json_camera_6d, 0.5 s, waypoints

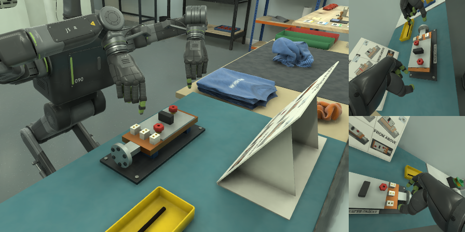R -109 -33 757, -2 86 50, 54 43 -72, 39, tips 15 10 124, 15 84 125, 7 43 74, -10 41 65, -21 39 59. L 52 -120 947, -2 86 50, 4 -50 86, 22, tips 15 -21 125, 15 -73 125, 6 -43 74, -9 -40 66, -22 -39 59. Base. Camera 1375, 2 -86 -50
{"right": {"position": [-0.109, -0.033, 0.757], "rotation": [0.843, -0.256, 0.473, 0.537, 0.433, -0.724], "gripper": 0.039, "thumb": [0.015, 0.010, 0.124], "index": [0.015, 0.084, 0.125], "middle": [0.007, 0.043, 0.074], "ring": [-0.010, 0.041, 0.065], "little": [-0.021, 0.039, 0.059]}, "left": {"position": [0.052, -0.120, 0.947], "rotation": [-0.999, -0.037, 0.023, 0.038, -0.502, 0.864], "gripper": 0.022, "thumb": [0.015, -0.021, 0.125], "index": [0.015, -0.073, 0.125], "middle": [0.006, -0.043, 0.074], "ring": [-0.009, -0.040, 0.066], "little": [-0.022, -0.039, 0.059]}, "base": [0.000, 0.000, 0.000]}

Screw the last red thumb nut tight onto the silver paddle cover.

{"right": {"position": [-0.112, -0.034, 0.756], "rotation": [0.843, -0.256, 0.472, 0.537, 0.430, -0.726], "gripper": 0.039, "thumb": [0.014, 0.010, 0.124], "index": [0.016, 0.085, 0.125], "middle": [0.007, 0.043, 0.074], "ring": [-0.010, 0.041, 0.066], "little": [-0.021, 0.039, 0.059]}, "left": {"position": [0.052, -0.119, 0.948], "rotation": [-0.999, -0.041, 0.020, 0.038, -0.499, 0.865], "gripper": 0.022, "thumb": [0.015, -0.021, 0.125], "index": [0.015, -0.072, 0.125], "middle": [0.006, -0.043, 0.074], "ring": [-0.009, -0.040, 0.066], "little": [-0.021, -0.039, 0.058]}, "base": [0.000, 0.000, 0.000]}
